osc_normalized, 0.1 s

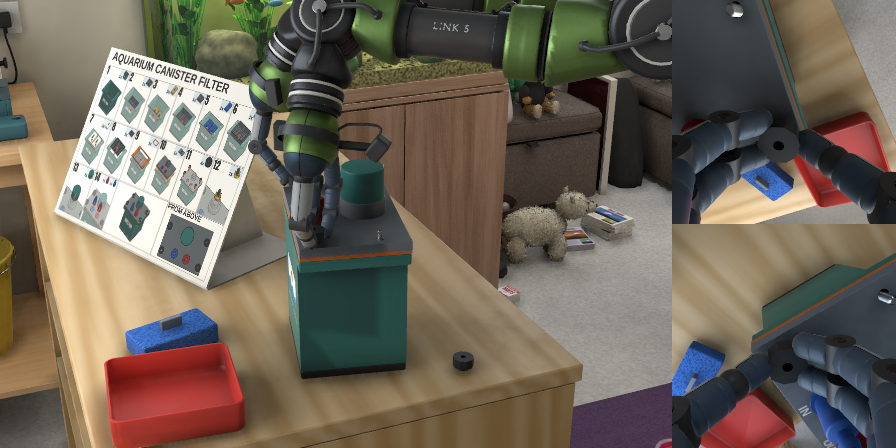R 721 -88 210, -11 8 -99, -95 28 13, 13, tips 0 -16 144, 12 14 145, -12 15 146. L 696 89 206, 2 -13 -99, 28 95 -12, 13, tips 0 15 143, 12 -16 145, -12 -15 145. Base. Camera 666 1128 672, 0 -92 -40, -100 0 -2

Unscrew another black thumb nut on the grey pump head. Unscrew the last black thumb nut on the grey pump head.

[0.000, 0.000, 0.000, 0.004, 0.004, 0.019, 1.00, 0.000, 0.000, 0.000, 0.000, 0.000, 0.000, 0.000, 0.000, 0.000, -0.010, 0.003, -0.010, 0.003, 0.004, 0.020, 1.00, 0.000, 0.000, 0.000, 0.000, 0.006, -0.003, 0.000, 0.006, -0.003, 0.000, 0.000, 0.000]
